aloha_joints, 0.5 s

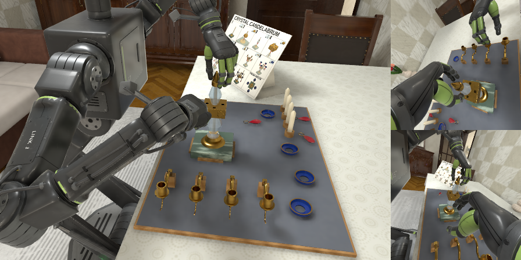R joints -2 66 17 131 124 -71 -17, 278 -195 221, -21 48 -85, 47 81 34, 53, tips 15 13 124, 24 80 126, 6 81 125, -10 40 66, -21 39 60. L joints 135 32 -111 129 94 -44 50, 343 4 258, 0 0 -100, -65 76 0, 42, tips 15 -19 124, 24 -76 126, 7 -76 125, -10 -41 66, -21 -39 60. Torso joints 354. Base. Camera 397 -819 616, -11 83 -54, 99 14 1
[2.358, 0.564, -1.946, 2.253, 1.648, -0.776, 0.877, 0.44, 0.015, -0.019, 0.124, 0.024, -0.076, 0.126, 0.007, -0.076, 0.125, -0.010, -0.041, 0.066, -0.021, -0.039, 0.060, -0.034, 1.151, 0.304, 2.290, 2.161, -1.247, -0.300, 0.55, 0.015, 0.013, 0.124, 0.024, 0.080, 0.126, 0.006, 0.081, 0.125, -0.010, 0.040, 0.066, -0.021, 0.039, 0.060, 0.354, 0.000, 0.000, 0.000]

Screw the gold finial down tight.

[2.556, 0.212, -1.991, 2.238, 1.647, -1.118, 1.957, 0.44, 0.015, -0.018, 0.125, 0.024, -0.076, 0.126, 0.007, -0.076, 0.125, -0.010, -0.041, 0.066, -0.021, -0.039, 0.060, -0.052, 1.138, 0.301, 2.290, 2.145, -1.245, -0.313, 0.55, 0.015, 0.012, 0.124, 0.024, 0.080, 0.126, 0.006, 0.080, 0.125, -0.010, 0.040, 0.065, -0.021, 0.039, 0.060, 0.355, 0.000, 0.000, 0.000]
